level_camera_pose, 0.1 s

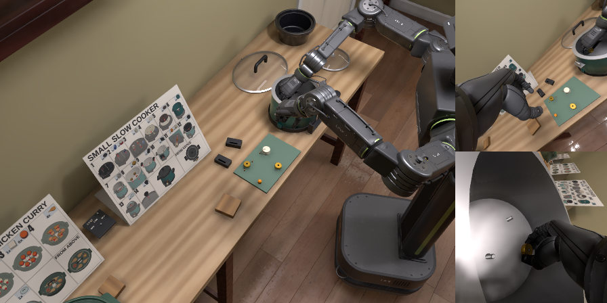R 225 1335 1263, -18 96 21, -77 0 -64, 18, tips 12 24 104, 20 54 104, 6 53 104, -8 36 47, -18 36 43. L 183 1080 929, 1 100 0, 76 0 -65, 20, tips 13 -17 104, 13 -62 105, 6 -37 62, -9 -34 55, -19 -34 49. Base. Camera 1399, 0 80 60, 100 0 0
R556834566482596521423500436018t500500500i500500500m500500500r500500500l500500500 L546770482501600500576500435020t500500500i500500500m500500500r500500500l500500500 B500500500

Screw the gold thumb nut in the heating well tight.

R557833565479596518434500425002t515533483i497484494m499488495r500499500 L546770482501600501576500435020t501501500i501500500
